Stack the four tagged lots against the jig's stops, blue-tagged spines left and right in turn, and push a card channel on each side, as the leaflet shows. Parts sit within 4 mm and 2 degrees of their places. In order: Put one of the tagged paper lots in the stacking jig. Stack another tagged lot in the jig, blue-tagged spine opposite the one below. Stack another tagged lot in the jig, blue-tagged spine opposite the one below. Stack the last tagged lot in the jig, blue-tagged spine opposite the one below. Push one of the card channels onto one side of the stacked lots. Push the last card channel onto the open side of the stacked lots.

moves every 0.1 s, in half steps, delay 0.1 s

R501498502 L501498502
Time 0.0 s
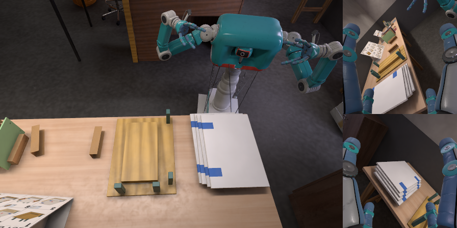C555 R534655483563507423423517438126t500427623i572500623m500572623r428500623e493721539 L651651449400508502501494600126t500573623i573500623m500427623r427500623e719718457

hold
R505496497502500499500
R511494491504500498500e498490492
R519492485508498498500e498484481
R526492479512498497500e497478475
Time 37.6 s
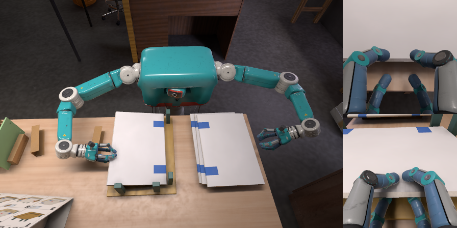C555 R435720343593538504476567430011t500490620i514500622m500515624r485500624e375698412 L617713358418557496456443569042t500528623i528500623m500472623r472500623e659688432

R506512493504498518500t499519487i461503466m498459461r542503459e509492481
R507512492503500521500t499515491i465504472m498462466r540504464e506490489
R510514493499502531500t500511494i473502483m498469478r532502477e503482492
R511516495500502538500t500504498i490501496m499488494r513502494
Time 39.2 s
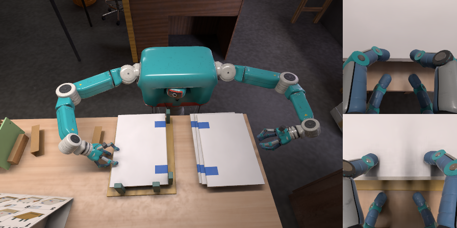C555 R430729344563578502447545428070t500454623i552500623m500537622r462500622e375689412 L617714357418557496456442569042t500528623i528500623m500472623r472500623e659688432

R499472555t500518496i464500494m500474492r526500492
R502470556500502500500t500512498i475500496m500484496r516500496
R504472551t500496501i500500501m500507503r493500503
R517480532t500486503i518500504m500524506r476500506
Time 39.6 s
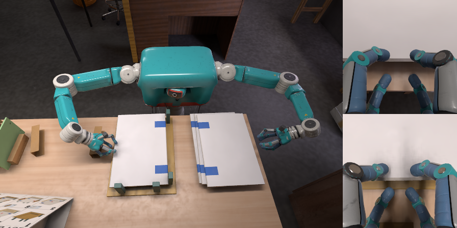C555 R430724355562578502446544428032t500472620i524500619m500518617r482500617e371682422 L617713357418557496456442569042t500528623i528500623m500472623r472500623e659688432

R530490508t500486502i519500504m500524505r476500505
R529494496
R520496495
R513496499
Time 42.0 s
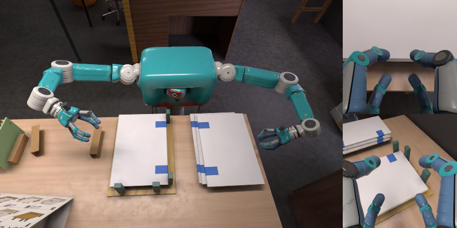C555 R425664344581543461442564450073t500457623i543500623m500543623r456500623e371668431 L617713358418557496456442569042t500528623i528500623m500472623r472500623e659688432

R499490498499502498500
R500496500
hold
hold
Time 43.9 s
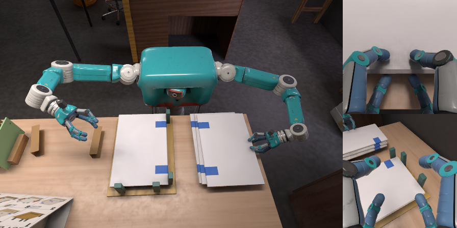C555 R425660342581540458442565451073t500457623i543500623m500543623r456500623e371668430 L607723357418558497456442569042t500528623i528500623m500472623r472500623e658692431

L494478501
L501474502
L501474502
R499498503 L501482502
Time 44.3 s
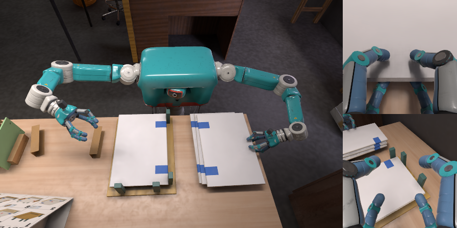C555 R425660342581540458442565451073t500457623i543500623m500543623r456500623e371668430 L606719357418558497456442569043t500528623i528500623m500471624r471500624e658691431

hold
Lm500501499r502500499
Lt500496500i495500500r501500499
Lm500501500r501500500
L501494502t500496500i495500500r501500500
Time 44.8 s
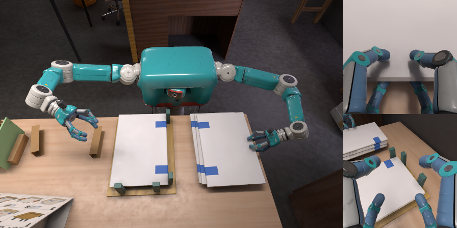C555 R425661342581540458442565451073t500457623i543500623m500543623r456500623e371668430 L606718357418558497457442569042t500526623i526500623m500471623r471500623e658691431

Lt500496500i495500500r501500500
Lt500496500i495500500m500501499
L501494502t500496500i495500500m500501499
Lt500496500i495500500
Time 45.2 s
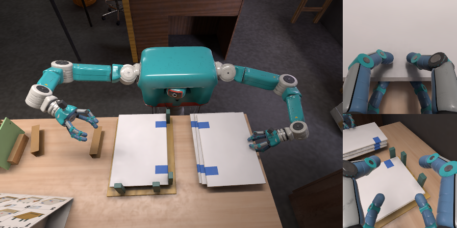C555 R425661342581540458442565451073t500457623i543500623m500543623r456500623e371668430 L606718357418558497457442569037t500521623i521500623m500471624r470500624e658691431

Lt500496501i495500500
Lt500496500i494500500m500501500
Lt500495500i494500500
Lt500494500i494500500
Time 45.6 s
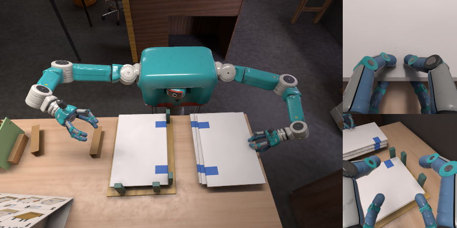C555 R425661342581540458442565451073t500457623i543500623m500543623r456500623e371668430 L606718357418558497457442569033t500517623i515500624m500470623r470500624e658691431

Lt500495500i494500500
Lt500495500i494500500
Lt500495500i494500500
Lt500495500i499500499
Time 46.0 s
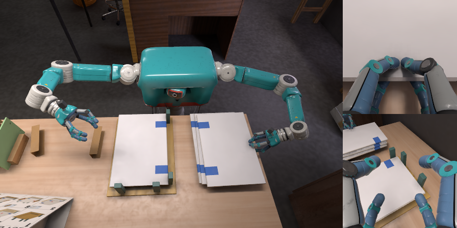C555 R425661342581540458442565451073t500457623i543500623m500543623r456500623e371668430 L606718357418558497457442569027t500510623i510500624m500470624r470500624e658691431

Lt500495500
Lt500494499
L501494502500500500500t500488492i479500488m500520492r521500492
Lt500478482i465500472m500537479r537500479
Lt500471471i458500456m500546466r546500465
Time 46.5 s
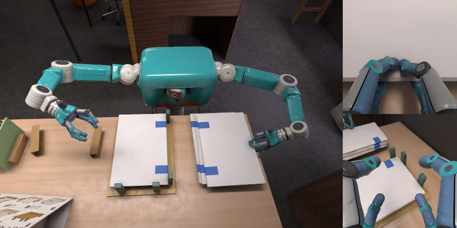C555 R425661342581540458442565451073t500457623i543500623m500543623r456500623e371668430 L606718357418557497457442569022t500506624i508500623m500471624r470500624e658691431

Lt500477480i462500465m500539475r540500474
Lt500481486i466500472m500534480r535500480
Lt500482487
hold
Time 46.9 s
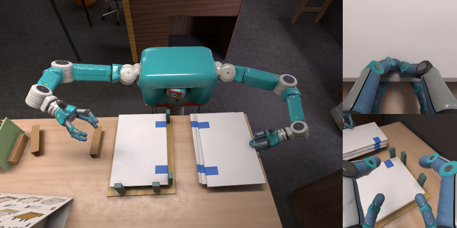C555 R425661342581540458442565451073t500457623i543500623m500543623r456500623e371668430 L606718357417556497458441569017t500504621i507500623m500473623r472500623e658691431

hold
L499480503500500504500
L498462501501500513500t500481486i464500469m500536478r537500478
L492442502499500518500t500482487i465500469m500534480r535500479
L485428500499500522500t500480484i463500464m500535478r536500477e500486500
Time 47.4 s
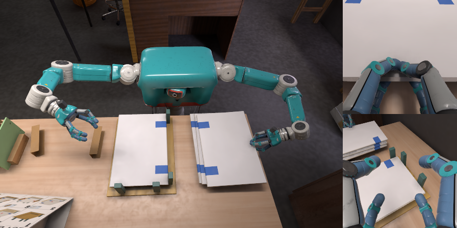C555 R425661342581540458442565451073t500457623i543500623m500543623r456500623e371668430 L606714357414551497461439569016t500504621i507500623m500475623r474500623e658691431

L480418500500500524500t500477481i461500458m500536475r537500474e498484496
L478412499499500522500t500481486i465500467m501527484r528500483e497494495
L478406499498500519500i466500470m501527485r528500484e497490488
L478402501499500516500t500477482i464500465m501530482r531500481e496484486
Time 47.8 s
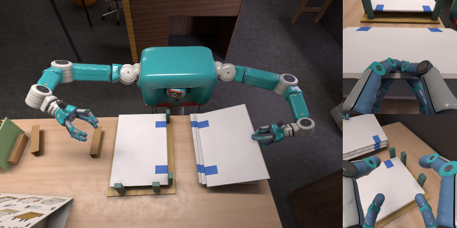C555 R425661342581540458442565451073t500457623i543500623m500543623r456500623e371668431 L601698357406535496472433569013t500505622i506500623m500479620r479500621e658689431

L476394500499500512500t500473477i461500458m501533478r534501477e494478487
L472392502498500510500t500471474i459500453m501534477r535501475e490476478
L460398503498500510500i459501452m501533477r535501475e488476475
L442414503t501471474i459501453m501533478r535502476
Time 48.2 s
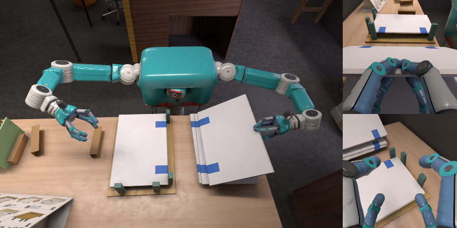C555 R425660342581540458442565451073t500457623i543500623m500543623r456500623e371668430 L596677357404529496477432570014t500507623i507500624m500479620r478500621e657685427

L422440503501500506500t501471474i459501452m502533477r535502475
L409464507t501471474i459501452m502533478r535502476
L399482509t501471474i459501451m502533478r535503476
L397492510t501471474i459502451m502533478r535503476
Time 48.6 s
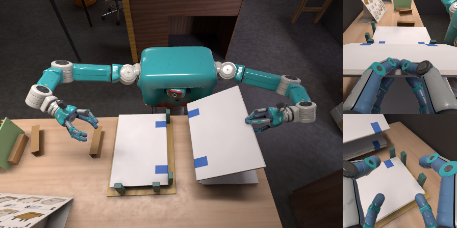C555 R425661342581541458442565451073t500457623i543500623m500543623r456500623e371668430 L580665357404528497478432570014t500507623i507500624m500479620r478500621e654681421

L396496508t501471473i459502450m502533478r535503476
L398496507t501471474i459502450m502533479r534504477e472498458
L399496509t501471473i459502449m502533479r534504476e472496458
L397496510t501471473i459502449m502532479r534504477e466496454
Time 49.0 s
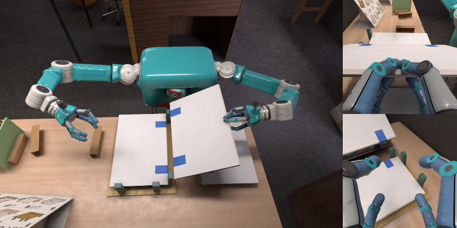C555 R425661342581541458442565451073t500457623i543500623m500543623r456500623e371668430 L558665359404528497478432570014t500507623i507500624m500479620r478500621e649681412

L396496508t501471473i459502448m503532480r534504477e460492450
L398494507t501471473i459502448m503532480r534504477
L398496507498502505500t501471473i459502447m503532480r534505477
L398498507t501470473i458502447m503532481r534505478
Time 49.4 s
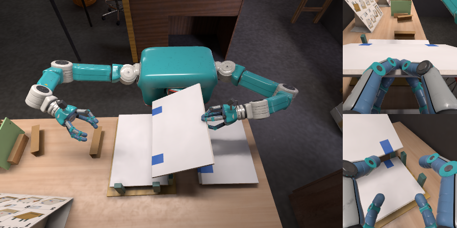C555 R425661342581541458442565451073t500457623i543500623m500543623r456500623e371668431 L535665360404528497478432570014t500507623i507500624m500479620r478500621e640678402

L397500506t501470473i459502447m503531481r534505478
L398502503t501470473i458502446m503531481r533505478
L402506501t501470473i458502446m503531481r533505478
L407508499t501470473i458503446m503531482r533506479
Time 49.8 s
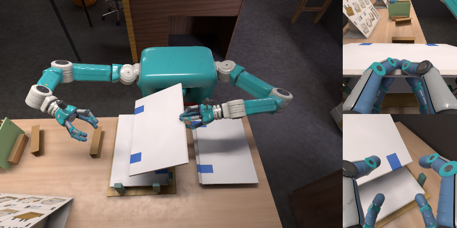C555 R425661342581541458442565451073t500457623i543500623m500543623r456500623e371668431 L513666361404528498479432570014t500507623i507500624m500479620r478500621e627674391

L422506498t501470473i458503445m503530482r533506479e441486472
L443504500t501470473i458503445m503530483r533506479
L470500501t501470472i458503444m503530482r533506479
L491496500t501470472i458503444m504530483r533506479
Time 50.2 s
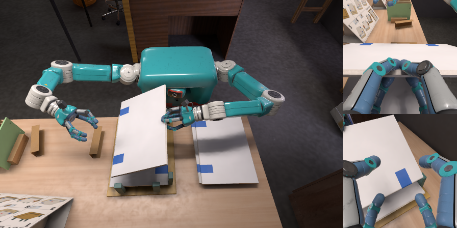C555 R425661342581540458442565451073t500457623i543500623m500543623r456500623e371668431 L495669361404528498479432570014t500507623i506500624m500479620r478500621e614670384

Lt501470472i458503443m504529483r532507479
Lt501470472i458503443m504529484r532507480
L501492502501500506500t501470472i458503443m504529484r532507480
Lt501470472i458503442m504529484r532507480
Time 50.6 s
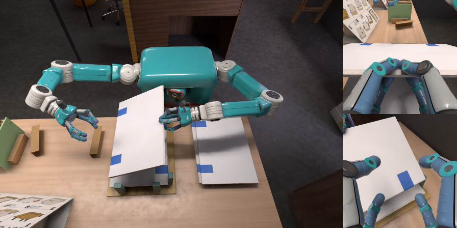C555 R425661342581540458442565451073t500457623i543500623m500543623r456500623e371668430 L494669360404527497479432570014t500507623i506500624m500479620r478500621e613669384

L501506502t502470472i458503442m504528485r532507480
L500528500499500507500t502470472i458503442m504528485r532508481
L499552498501500506500t502470472i458503442m504528486r531508481
L498570496t502470472i458503441m504527486r531508481
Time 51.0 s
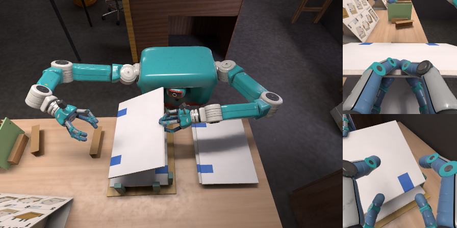C555 R425661342581540458442565451073t500457623i543500623m500543623r456500623e371668430 L494674360404526498480432570014t500506623i506500624m500479621r478500621e613672383

L497574497500498504500t502470472i459503441m504527486r531508481
L497572499t502470472i458503441m504527486r531508481
L500566500501500502500t502470471i458503441m505527486r531509481
L502562504501500502500t502470471i459503441m505527486r531509481
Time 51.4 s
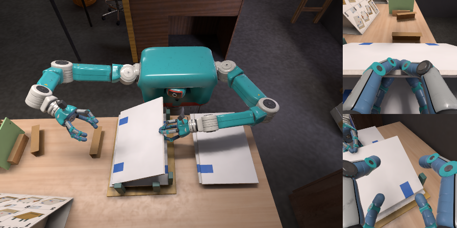C555 R425661342581540458442565451073t500457623i543500623m500543623r456500623e371668430 L494691358404527497479431569014t500506623i506500624m500479621r478500621e613681382

L500558504501498502500t502470471i459503441m505527486r531509481
L500560504502498499500t502471472i459503442m505527486r531509481
L500558504500500496500t502471473i460503443m505527486r531510481
L503556505501500493500t501471471i461500457m504530481r532511478
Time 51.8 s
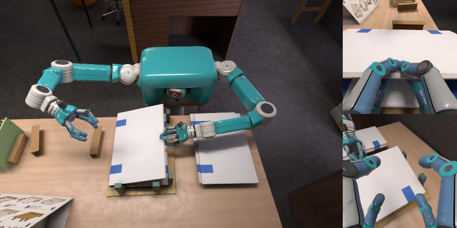C555 R425661342581540458442565451073t500457623i543500623m500543623r456500623e371668430 L494705358404529496476432569012t500505621i505500623m500479622r478500622e614688382

L503548503503500488500t500474476m504530480r535508474
L505538502502500481500t500474477i460498451m505532478r535510474e487464495
L506526499504500480500i460498451m505532478r536510474e487458495
L508512494504502485500i459498451m505533477r536510473e495480498
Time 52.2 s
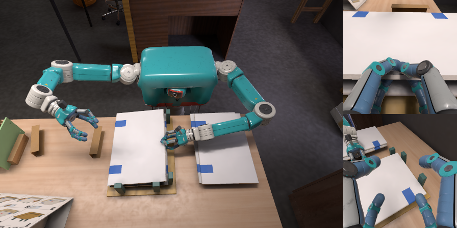C555 R425661342581540458442565451073t500457623i543500623m500543623r456500623e371668431 L495715358407536495471434569013t500503620i506500623m500477623r477500623e613688382

L514504491504502489500i459498451m505534476r537510472e500498500
L516498492503502492500t499473475i459498453m505535475r538510471e505500502
L514498496t500485489i474499480m502520490r523506488e505496502
L508500498503500492500t500499500i499500500m500501500r501500500e500490500
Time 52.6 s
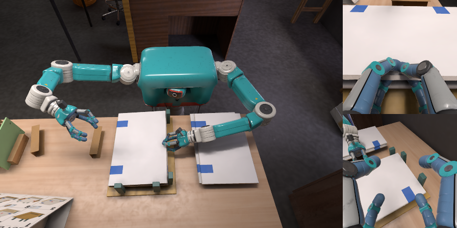C555 R425661342581540458442565451073t500457623i543500623m500543623r456500623e371668431 L497716357408539497470435570013t500503620i506500623m500477623r476500623e614689382

L506498499t500502500i501500500m500499500r499500500e497486499
Lt500503500i502500500m500497500r497500500e497486499
Lt500503499i503500499m500497499r497500499
Lt500512501i511500500m500493499r494500499
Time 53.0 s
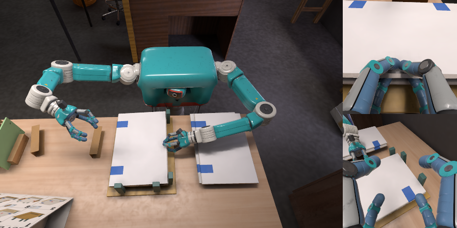C555 R425661342581540458442565451073t500457623i543500623m500543623r456500623e371668430 L498717356409542497468435569020t500507621i509500623m500474624r472500624e614688382

L501492502499500498500t500514502i514500500m500492499r493500499
Lt500513502m500493499r493500499
Lt500508501i508500500m500494499r495500498
hold
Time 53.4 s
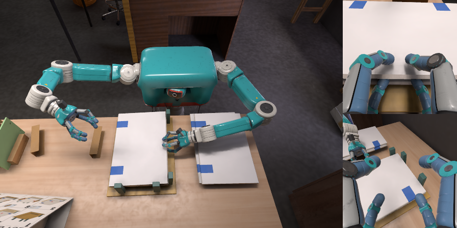C555 R425661342581540458442565451073t500457623i543500623m500543623r456500623e371668430 L498716356409542497468435569040t500521623i521500623m500468623r466500623e614687382

L503500501
L510508502
L519508502r499500500
L531506501m500496501r498500501
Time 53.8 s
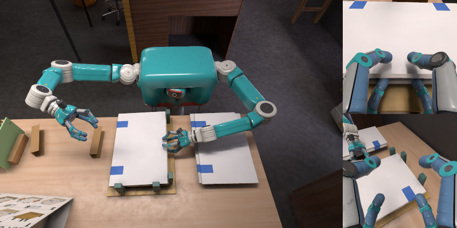C555 R425661343581540458442565451073t500457623i543500623m500543623r456500623e371668430 L498717356409542497468435569042t500523623i523500623m500468622r466500621e614688382

L540490501
L550468503m500502501r503500501
L566456505500500504500m500506500r506500501
L581450504499500507500m500509500r508500501
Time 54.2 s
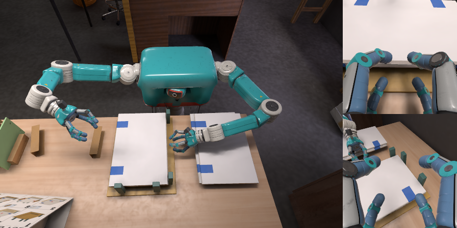C555 R425661342581540458442565451073t500457623i543500623m500543623r456500623e371668430 L508714357409542497468435569045t500523623i524500623m500465623r465500623e622688386

L590450505500500509500m500509500r509500500
L593450506499500512500m500508500r508500500
L595452505498500510500m500505500
L596456502499500507500
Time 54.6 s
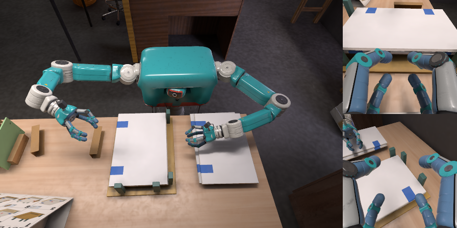C555 R425661342581540458442565451073t500457623i543500623m500543623r456500623e371668430 L528704358407535496472433569036t500523623i524500623m500474623r474500623e637691397

L597464500500502504500e552500560
L601476495e544496557
L603488490501502497500e538494553
L602500486501500493500e529492544
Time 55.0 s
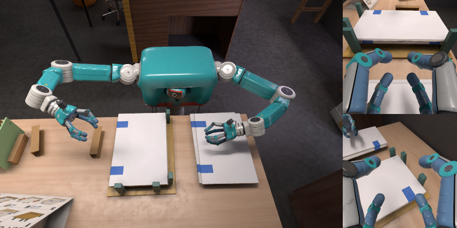C555 R425661342581540458442565451073t500457623i543500623m500543623r456500623e371668430 L550698357406533497474433570034t500523623i524500623m500476623r476500623e648691410

L600506483499500489500e520490535
L600508483499502489500e514488526
L602510482499502487500t500505500i504500500m500496500r496500500
L602512482500502487500
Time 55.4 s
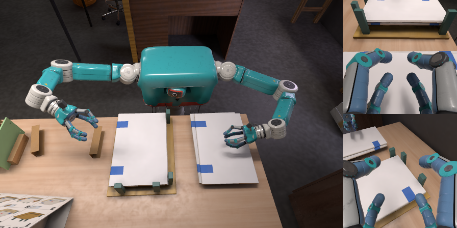C555 R425661343581540458442565451073t500457623i543500623m500543623r456500623e371667431 L572700354408540497470435570034t500523623i524500623m500476623r476500623e653689419

L601510480500500487500t500504500
L600512483501500488500
L600512483501500488500
L602510482500502487500
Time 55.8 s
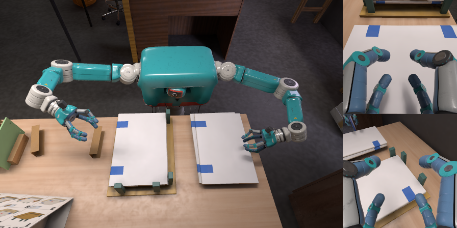C555 R425661343581540458442565451073t500457623i543500623m500543623r456500623e371668431 L594703350412548498464438569042t500528623i527500623m500472623r472500623e655688422

L594518483500502487500
L577532485499500489500
L549546491500500491500
L514550498e499512498
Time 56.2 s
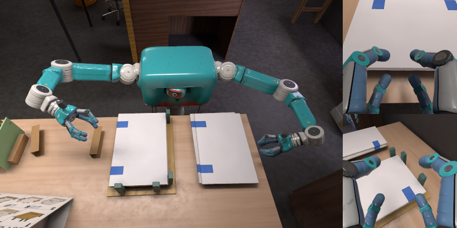C555 R425661342581540458442565451073t500457623i543500623m500543623r456500623e371668431 L613709346417555498459441570042t500528623i527500623m500472623r472500623e653689419

L496538500e501508502
L494516501
hold
hold
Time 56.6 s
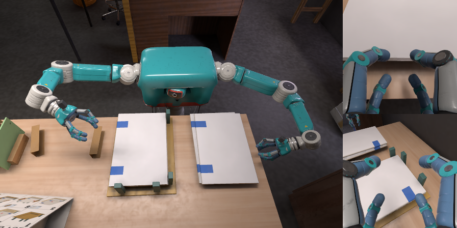C555 R425661342581541458442565451073t500457623i543500623m500543623r456500623e371668430 L613716346417556499459441570042t500528623i527500623m500472623r472500623e653691419

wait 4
L498496501
hold
hold
hold
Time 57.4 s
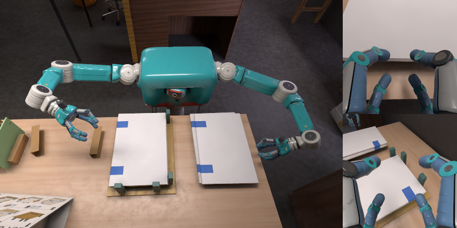C555 R425661342581540458442565451073t500457623i543500623m500543623r456500623e371668430 L613716346417556499459441569042t500528623i527500623m500472623r472500623e653691419

L496520502
L490542502
L478544504499502498500
L464530503
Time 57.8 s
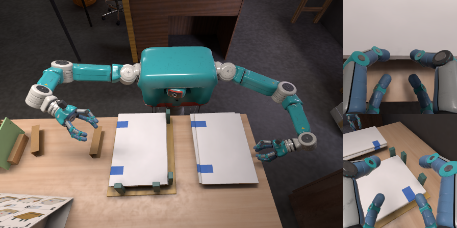C555 R425661342581540458442565451073t500457623i543500623m500543623r456500623e371668430 L612722346418557499459441569042t500528623i527500623m500472623r472500623e653693419

L457514502
L459500501
L477488502
L492478502
